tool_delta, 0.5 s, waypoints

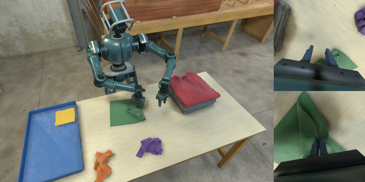R 13 1105 932, 0 100 1, 94 0 -33, 5. L 198 972 851, 0 100 0, -78 0 -62, 40. Base. Camera 1938, 0 70 71, 100 0 0

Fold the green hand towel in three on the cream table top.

R499497500500500500495 L500500500 B500500500
